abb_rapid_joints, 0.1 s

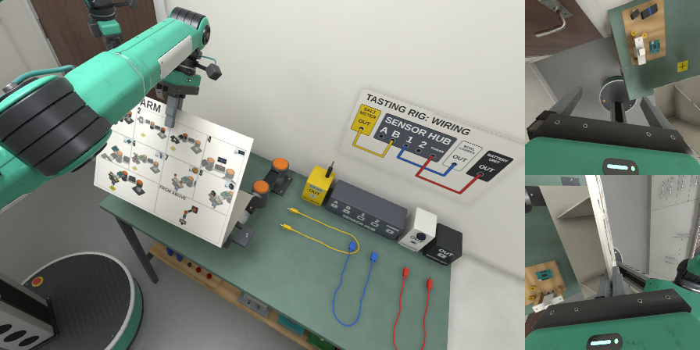R joints 129 22 -123 75 -45 115 -77, 575 -203 440, -43 -25 -87, -75 -43 50, 3. L joints 122 39 -101 97 -65 97 -123, 566 194 415, 0 0 -100, 0 -100 0, 110. Torso joints 698. Base. Camera 409 -734 880, 44 48 -76, 81 -58 10
T_ROB_R: MoveAbsJ [128.8,21.9,-123.0,75.0,-45.4,115.2,-77.5], vmax, fine, tool0;
T_ROB_R: g_MoveTo 2.8;
T_ROB_L: MoveAbsJ [121.8,39.5,-100.8,97.0,-64.8,96.7,-123.2], vmax, fine, tool0;
T_ROB_L: g_MoveTo 110.0;
Set_torso [697.6];
Set_base [0.0,0.0,0.0];

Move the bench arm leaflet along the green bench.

T_ROB_R: MoveAbsJ [128.9,21.9,-123.1,74.9,-45.3,115.4,-77.5], vmax, fine, tool0;
T_ROB_R: g_MoveTo 0.0;
T_ROB_L: MoveAbsJ [121.8,39.5,-100.8,97.1,-64.8,96.8,-123.1], vmax, fine, tool0;
Set_base [19.6,-51.0,1.2];
